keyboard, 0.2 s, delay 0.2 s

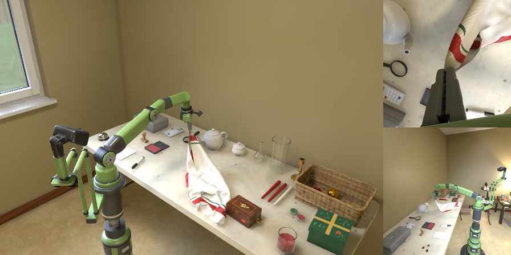R -6 915 1758, 14 98 11, -7 12 -99, 2. Camera 1153, 0 45 89, 100 0 0

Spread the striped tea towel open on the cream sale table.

> a8 f18 w15 i2 e8 j2
